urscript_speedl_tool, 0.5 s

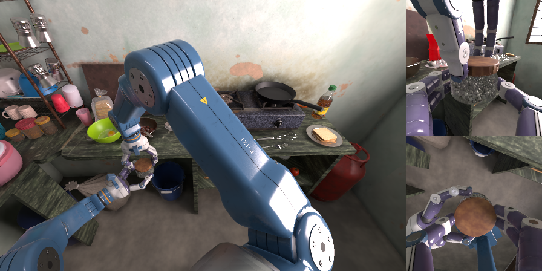R -237 554 428, 1 100 0, 91 -1 41, 58, tips 0 -37 145, 12 38 146, -12 39 146. L -237 593 424, 69 0 72, 72 -1 -69, 65, tips 0 40 145, 12 -42 147, -12 -41 147. Camera 678, 1 68 73, 100 -1 0

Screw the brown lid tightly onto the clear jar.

speedl(in_tool([0.029, 0.080, 0.003, 0.01, 0.00, -0.01]), a=5) # right
rq_move(167) # right
set_thumb([0.000, 0.000, 0.000]) # right
set_index([0.000, 0.000, 0.000]) # right
set_middle([0.000, 0.000, 0.000]) # right
speedl(in_tool([0.000, 0.003, -0.043, 0.00, 0.00, 0.00]), a=5) # left
rq_move(48) # left
set_thumb([0.000, 0.043, 0.000]) # left
set_index([0.000, -0.042, -0.001]) # left
set_middle([0.000, -0.045, -0.001]) # left
